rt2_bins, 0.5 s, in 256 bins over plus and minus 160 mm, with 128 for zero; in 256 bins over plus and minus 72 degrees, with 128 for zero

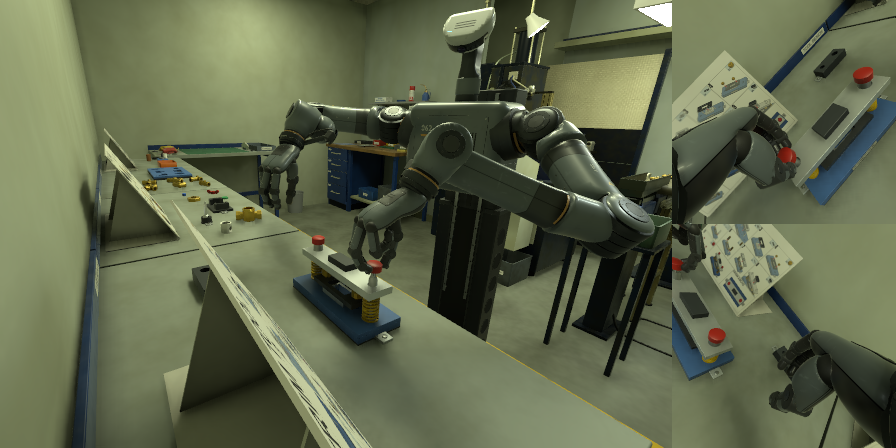R 562 -177 1037, 1 0 -100, 96 27 1, 35, tips 16 21 124, 26 73 125, 6 73 124, -13 40 67. L 586 145 994, 0 0 -100, -91 41 0, 20, tips 17 -30 123, 25 -66 124, 6 -66 124, -13 -42 56. Base. Camera 998 480 1232, -65 -69 -31, -73 68 2

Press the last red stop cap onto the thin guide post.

0 128 128 128 128 128 128 161 128 128 128 128 128 128 128 128 128 128 128 128 131 129 123 128 128 128 243 128 128 128 128 128 128 128 128 128 128 128 128 128 128 128
